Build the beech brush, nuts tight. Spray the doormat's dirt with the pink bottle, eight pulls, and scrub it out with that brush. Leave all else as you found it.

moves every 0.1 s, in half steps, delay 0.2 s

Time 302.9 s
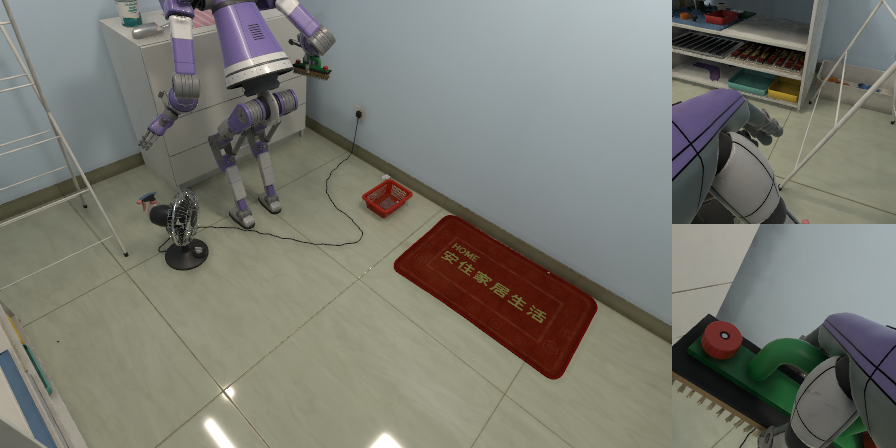C544 R484715773501600500536500593048t515514624i521577625m504577625r487577622e496643681 L307749637440579512520501598096t515512623i521394624m504394626r488394621e371667606

R500540500e492540499 L500542502e511540509
R500542500e490542499 L500544500e509540509
R500540500e490540499 L500542500e509540509
R498538500e492538499 L500542500e509540507
R500540500e492540499 L500542500e509540509
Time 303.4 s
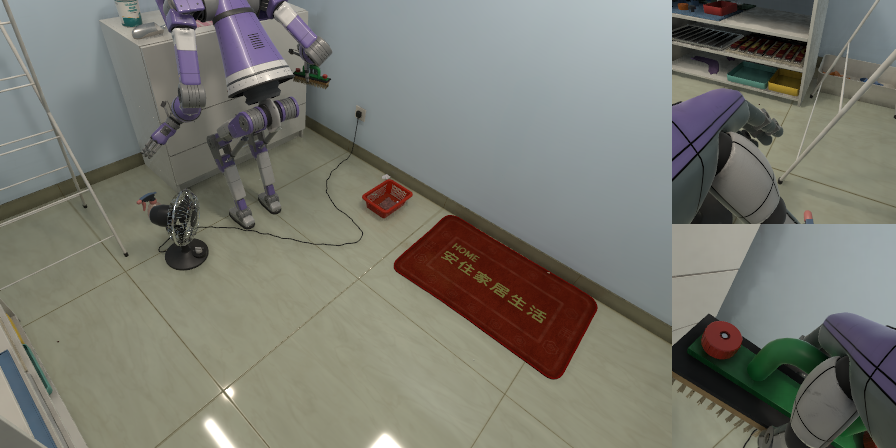C544 R484727773501600500536500593048t515514624i521577625m504577625r487577622e493657680 L307761637440579511520501598096t515512623i521394624m504394626r488394621e375680608

R500540500e492540499 L500542500e509540509
R500542500e490542501 L500544500e509542509
R498542500e490542501 L498544502e509542509
R498542500e490540501 L498544500e509542509
R500542500e492540501 L500544500e509540509
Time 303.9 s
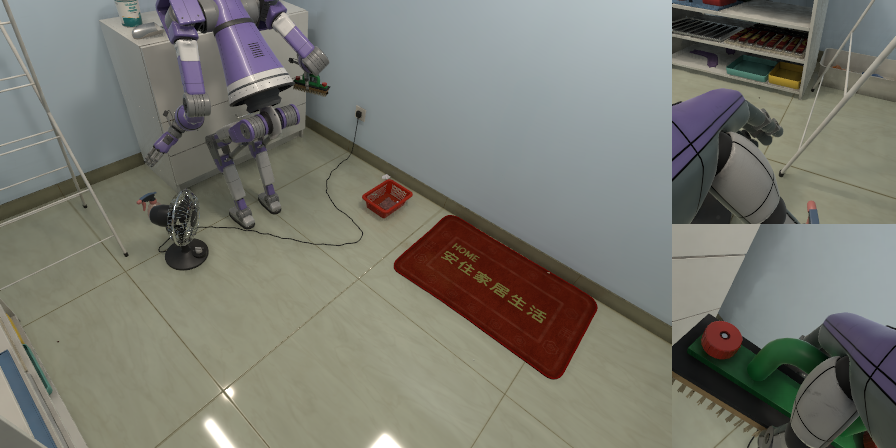C544 R484739773501600500536500593048t515514624i521577625m504577625r487577622e491668680 L307773637440579512519500598096t515512623i521394624m504394626r488394621e377691611

R500540500e492538501 L500542500e509540507
R500540500e490540499 L500542500e509542509
R500542500e488542499 L500544500e509542511
R500540500e490540501 L500542500e509540511
R500538500e492536501 L500540500e511540509
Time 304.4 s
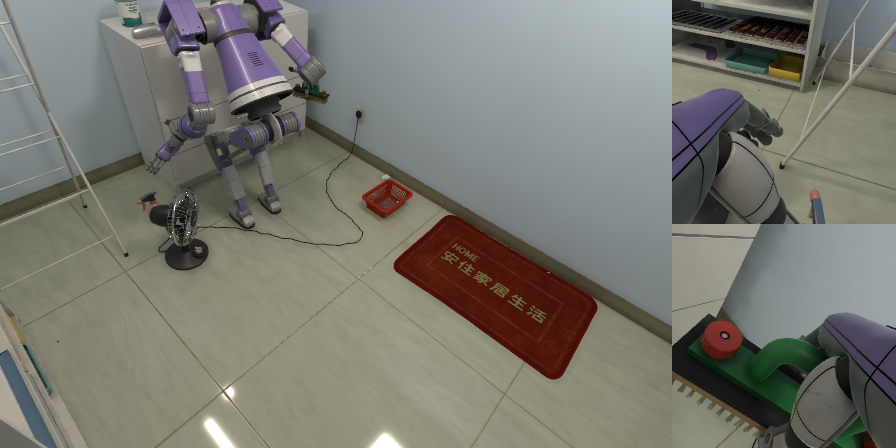C544 R484749773501600500536500593048t515514624i521577625m504577625r487577622e489676680 L307783637440579511519501598096t515512623i521394624m504394626r488394621e379700613

R498538500e490538499 L500540502e513542509
R498534500e490538499 L500536502e515540509
R500526502e492532499 L498528500e515534507
R500518500e492524499 L500520500e515524509
Re494514496 Le513514511
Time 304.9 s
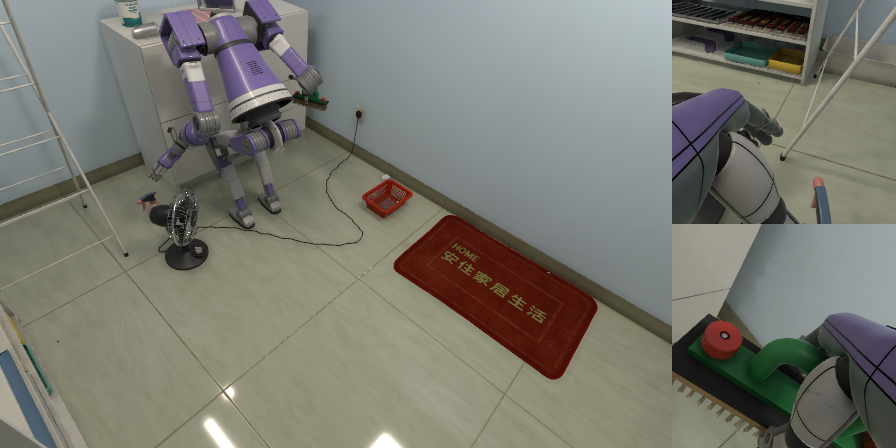C544 R483760773500600500536500593048t515514624i521577625m504577625r487577622e486688680 L307793637440579512519500598096t515512623i521394624m504394626r488394621e382712616

hold
R500500500500500502500
L498502500
R500500500500500500500
L500502500
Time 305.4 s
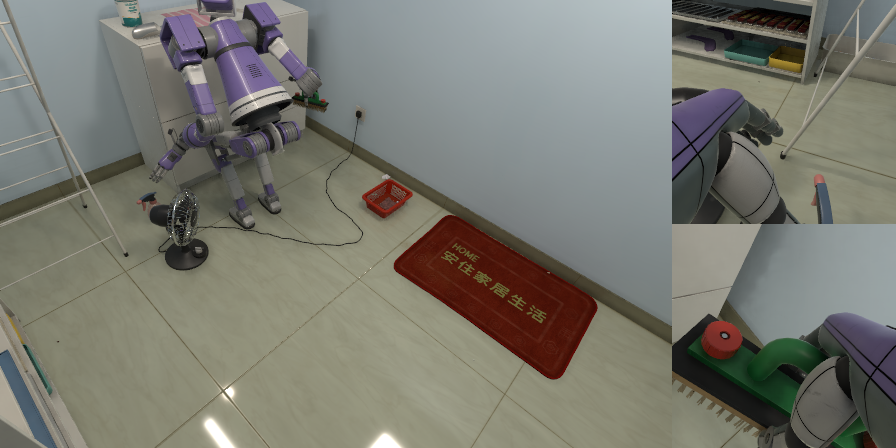C544 R483761773500600500536500593048t515514624i521577625m504577625r487577622e485690679 L307794637440579512519500598096t515512623i521394624m504394626r488394621e384713617

hold
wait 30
L498500502 B499500500
L494500504 B496500499
L493500509 B492501497
L489500511500498502500 B489501496
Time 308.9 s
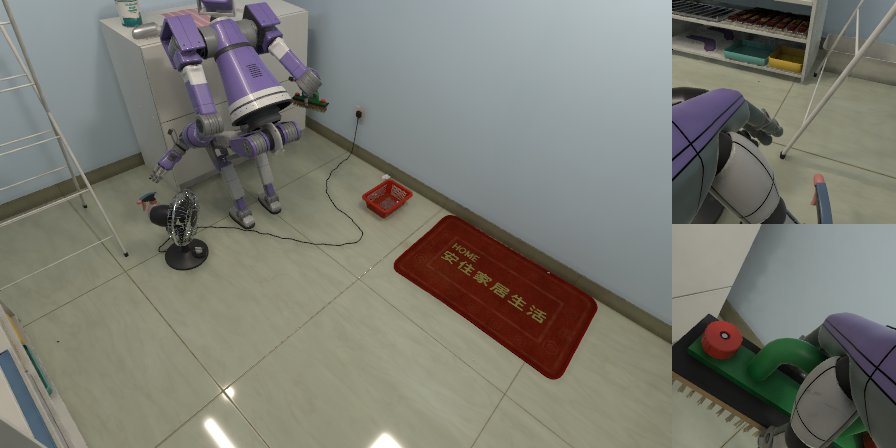C544 R484761773500600500536500593048t515514624i521577625m504577625r487577622e485690679 L306795638440579512520501598096t515512623i521394624m504394626r488394621e384714617

L487500513 B487501496
L487500515500498500500 B487501496
L489500513 B488501496
L489500513500498500500 B489501496
L491500509 B492501497
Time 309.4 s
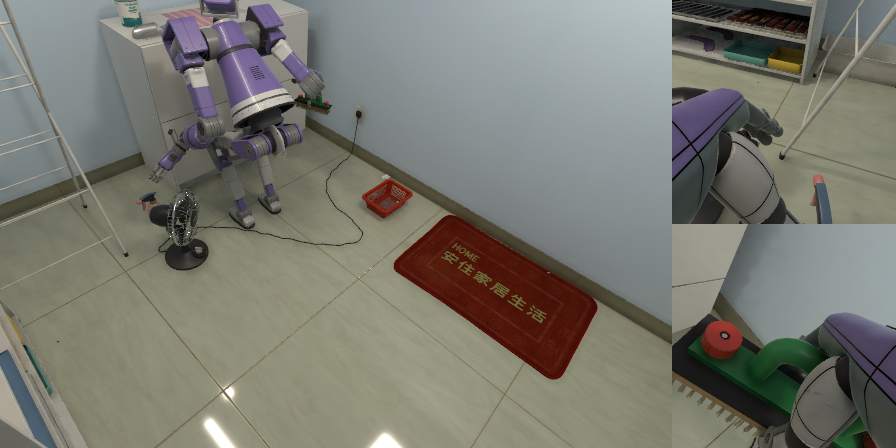C544 R489761767500600500537500593048t515514624i521577625m504577625r487577622e489690672 L307795637440579512520501598096t515512623i521394624m504394626r488394621e385716615

B495500498
hold
L498500502
hold
hold
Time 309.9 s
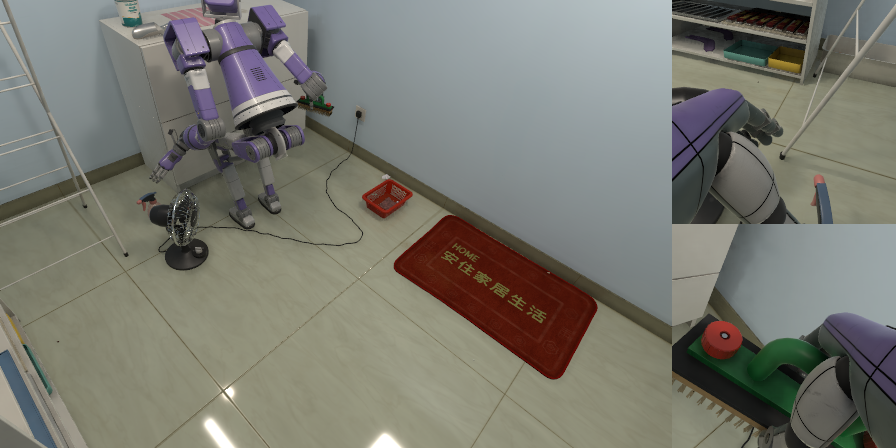C544 R491761764500600500538500592048t515514624i521577625m504577625r487577622e491690670 L307795637439579512520501598096t515512623i521394624m504394626r488394621e386717614

hold
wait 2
R500504500 L500506500e485502489
R500516500e490522499 L500520500e460512471
R500534498e484540497 L500536498e441524462
R500546500e480550499 L502550498e450536474
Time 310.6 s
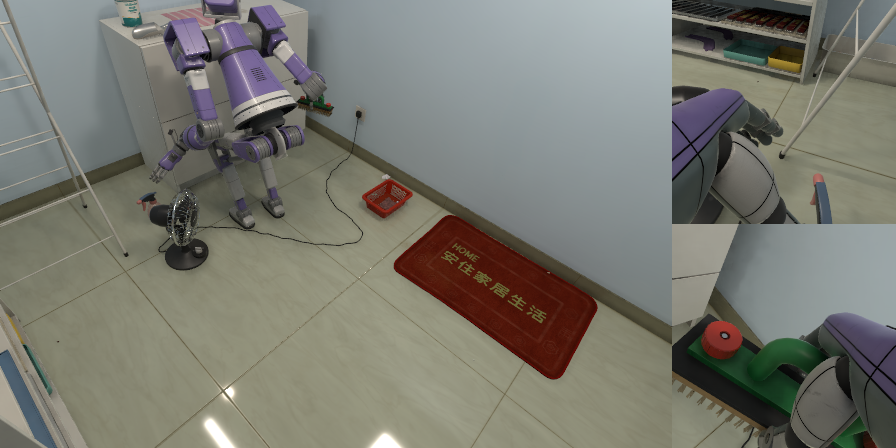C544 R491762764500600500538500593048t515514624i521577625m504577625r487577622e491690670 L307795638439579512520501598096t515512623i521394624m504394626r488394621e385718614

R500552500500500498500e482550501 L502556500500500498500e475542494
R500550500e484546501 L500552500e492544505
R500544500500500500500e488542501 L498544500e496540502
R500538500e488538501 L498540500e498538502
R500534500e490534501 L500536502e498536500
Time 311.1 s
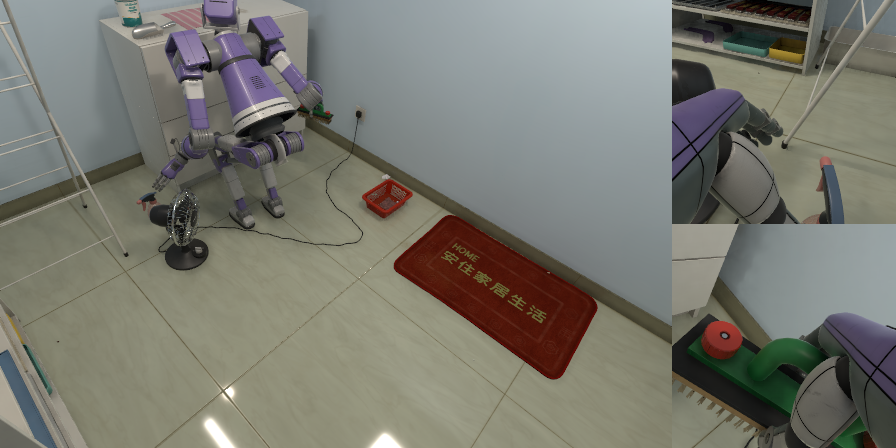C544 R491776764500600500538500593048t515514624i521577625m504577625r487577622e485704670 L307810637440579511520501598096t515512623i521394624m504394626r488394621e375729609

R500522500e494526498 L500524502500500502500e500528496
Re496512498
R500498500
hold
hold
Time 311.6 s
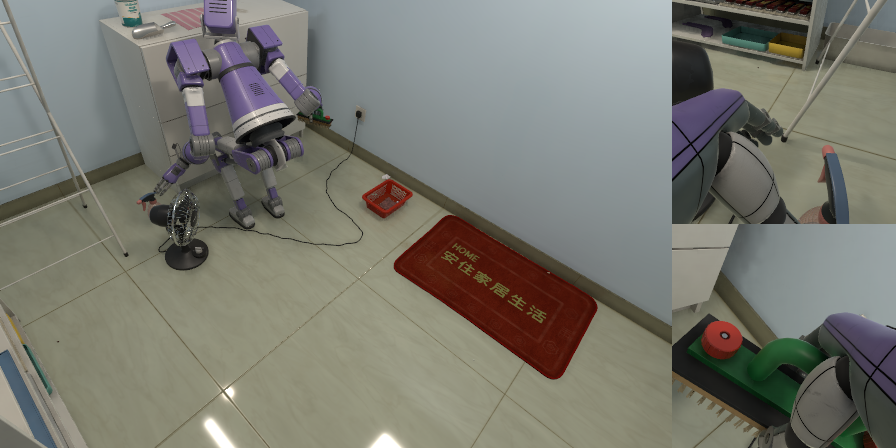C544 R491781764500600500538500593048t515514624i521577625m504577625r487577622e484710670 L307815638439579512520501598096t515512623i521394624m504394626r488394621e375734609

L500500500
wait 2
R500504500 L500506500
R500516500e496516500 L500520500e498516502
R500532500e492530501 L500536500e498530504
R498544500t504543485m500487496r501493499e490538503 L498546500e496538506
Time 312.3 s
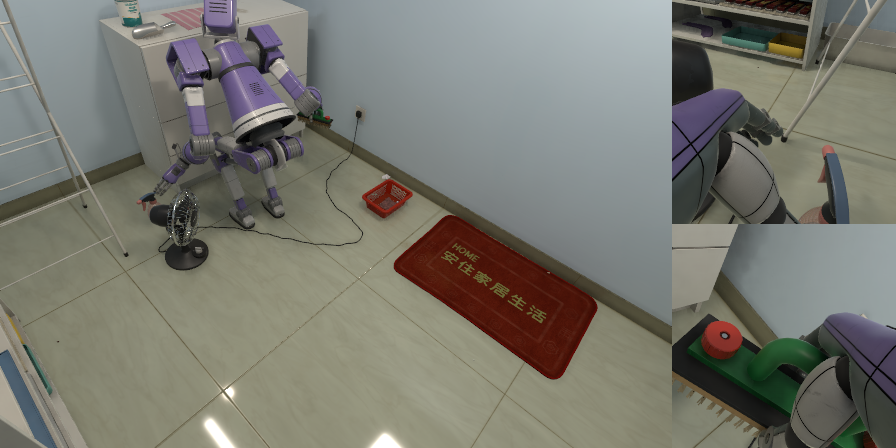C544 R491783764500600500538500593048t515514624i521577625m504577625r487577622e483711670 L307816637439579512520501598096t515512623i521394624m504394626r488394621e375735609

R500548500e488540505 L498550500e495538508
R500546500e490536503 L500546502e495536508
R500540500e492532503 L500540502e496532506
R500532500e494528502 L500536500e498528504
R500522500e496520500 L500526498e498520502
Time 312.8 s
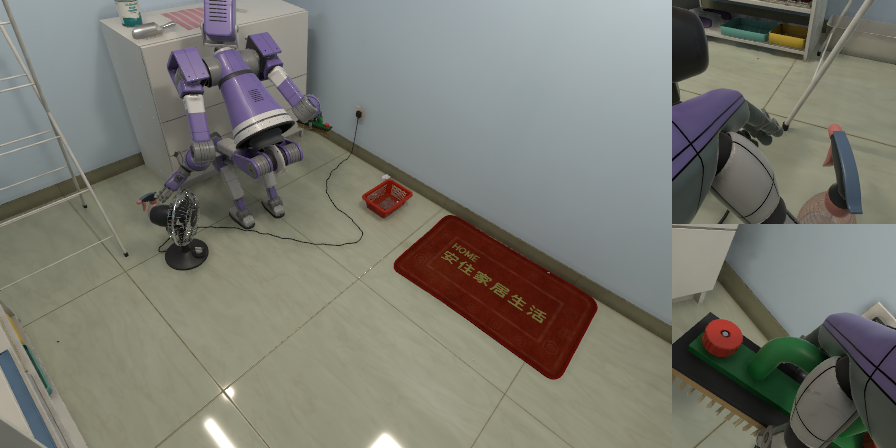C544 R491794764500600500538500592048t516515624i521577625m504577625r488577622e481719671 L306827638439579512520501598096t515512623i521394624m504394626r488394621e374743611

Re498510500
hold
Rt502543486i499474493 L500500500
hold
R500500500
hold
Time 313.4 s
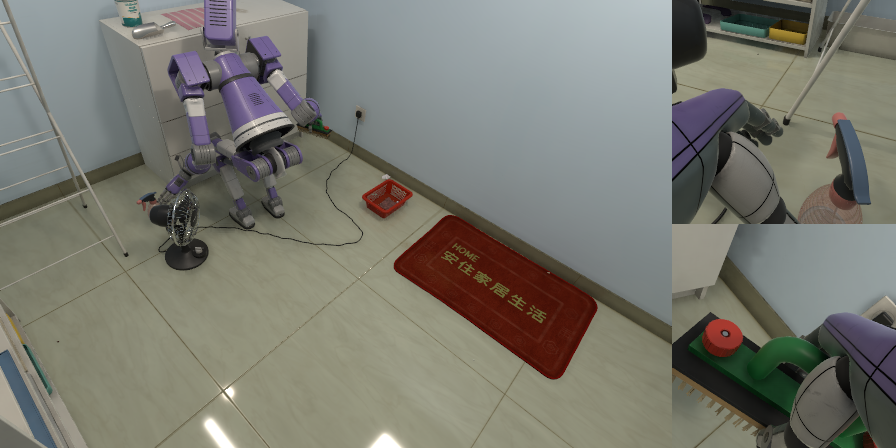C544 R491798764500600500538500592048t516515624i521577625m504577625r488577622e480724671 L307832637439579512520501598096t515512623i521394624m504394626r488394621e373748612

hold
hold
Rt501543486
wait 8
Rt500543486
hold
hold
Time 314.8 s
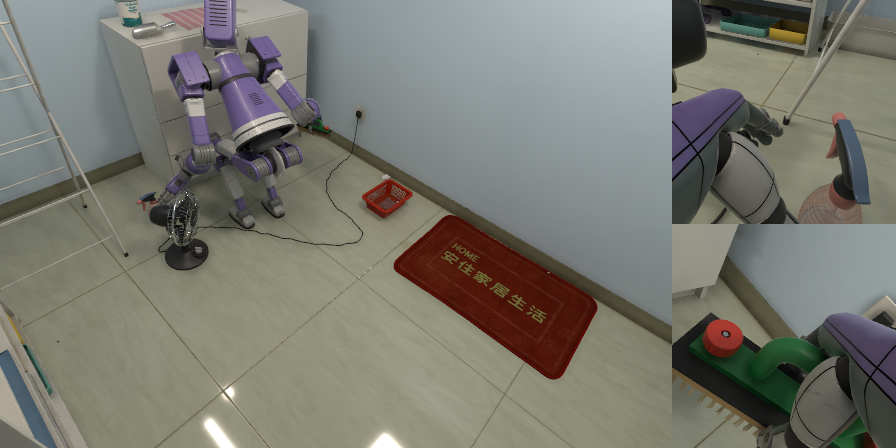C544 R491798764500600500538500592048t516515624i520577625m504577625r488577622e480724671 L306832638439579512520501598096t515512623i521394624m504394626r488394621e373748612

hold
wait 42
Ri501475493r499493499
hold
hold
hold
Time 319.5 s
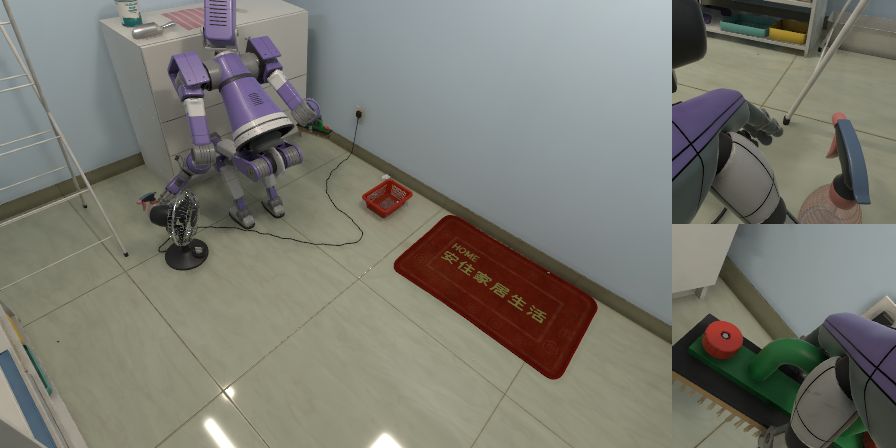C544 R491798764500600500538500592048t514514624i522577625m504577625r487577622e480724671 L306832638439579512520501598096t515512623i521394624m504394626r488394621e373748612

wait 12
Rt503543486i499475494m501487497r501492498
hold
hold
hold
Rr500493499
hold
L496514500
L488548501
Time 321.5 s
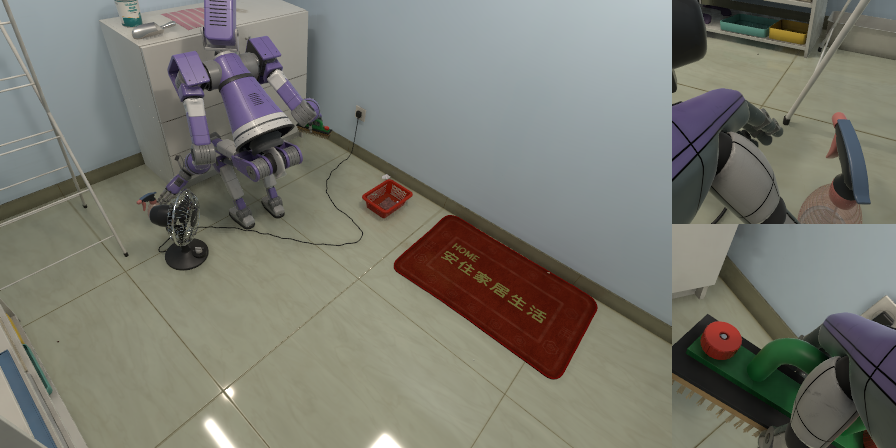C544 R491798764500600500538500592048t515514624i522577625m505577625r488577622e480724671 L306832638439579512520501598096t515512623i521394624m504394626r488394621e373748612

L478578502502500500500
L472590504502500498500
L468586506
L461580509
L453574509
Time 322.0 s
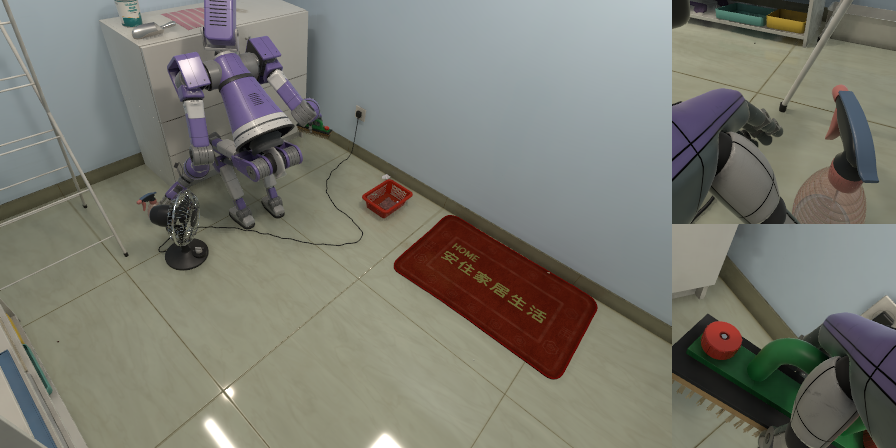C544 R491798764500600500538500592048t515514624i522577625m505577625r487578622e480724671 L302846638439578512520500598096t515512623i521394624m504394626r488394621e368755620

L449572512
L451566510
L466548506
Rt504543486i498475493 L478532502
L488522501
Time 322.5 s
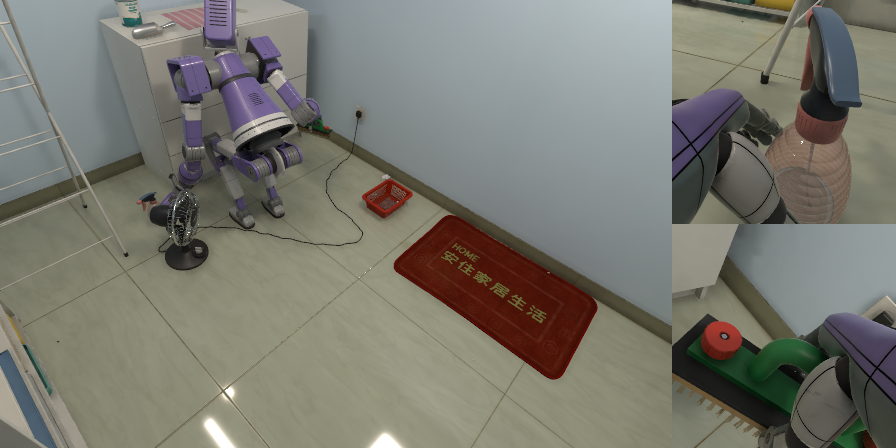C544 R491798764500600500538500592048t515514624i522577625m505577625r487578622e480724671 L290865641439578513520500598096t515512623i521394624m504394626r488394621e352764640

L490514501
L494506500
hold
hold
hold
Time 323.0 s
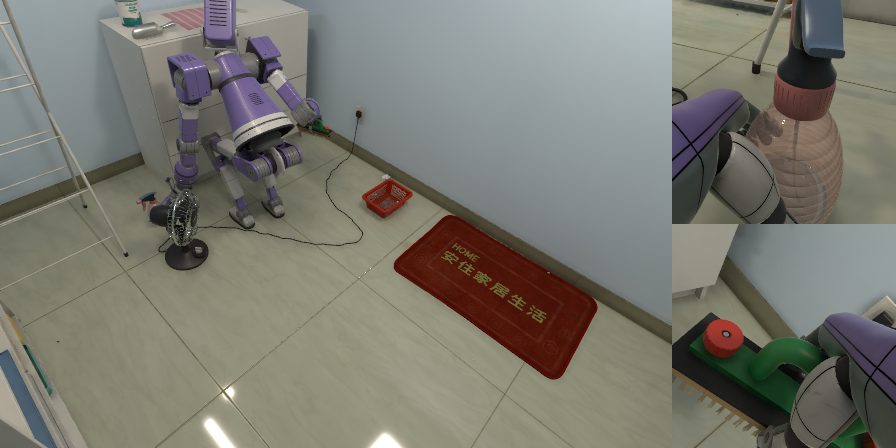C544 R491798764500600500538500592048t516515624i520577625m504577625r487577622e480724671 L286871641440579512520500598096t515512623i521394624m504394626r488394621e343765653

Lt500495501i500504501m500501499r500501500
Lt500490501i500509501m500505499r500505500
Li500508501m500504500r500505500
Lt500493500i500506500m500506500r500505500
Lt500498500i500499500m500506500r500505500
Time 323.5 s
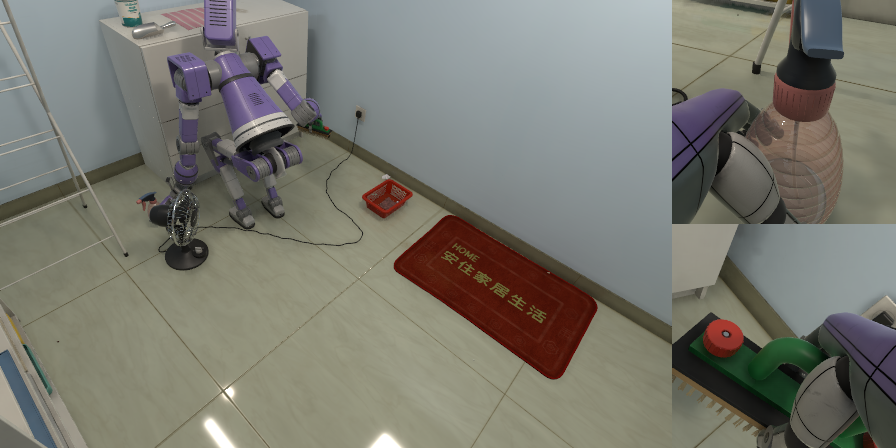C544 R491798764500600500538500592048t516515624i520577625m504577625r487577622e480724671 L286871641440579512520500598095t515507624i521398625m504396625r488395622e343765653

Lr500505500
Lm500505500r500505500
Lt500486501i500508501m500503500r500506500
Rt501543486r501493498 Lt501469500i500518502m500508501
Lt502453494i500526501m500513500
